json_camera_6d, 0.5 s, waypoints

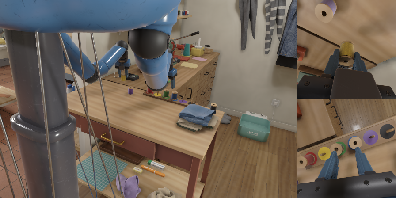R 131 -86 1384, 16 73 66, 79 30 -53, 41. L -168 -158 1502, -4 69 73, -100 -9 4, 34. Base. Camera 1419, 7 -91 -42
{"right": {"position": [0.131, -0.086, 1.384], "rotation": [0.588, -0.611, 0.530, 0.792, 0.303, -0.530], "gripper": 0.041}, "left": {"position": [-0.168, -0.158, 1.502], "rotation": [-0.091, 0.721, -0.687, -0.995, -0.090, 0.037], "gripper": 0.034}, "base": [0.000, 0.000, 0.000]}

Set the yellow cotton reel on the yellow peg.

{"right": {"position": [0.307, -0.032, 1.306], "rotation": [0.724, -0.551, 0.415, 0.654, 0.354, -0.669], "gripper": 0.041}, "left": {"position": [-0.008, -0.119, 1.424], "rotation": [-0.337, 0.683, -0.648, -0.939, -0.196, 0.281], "gripper": 0.028}, "base": [0.000, 0.000, 0.000]}
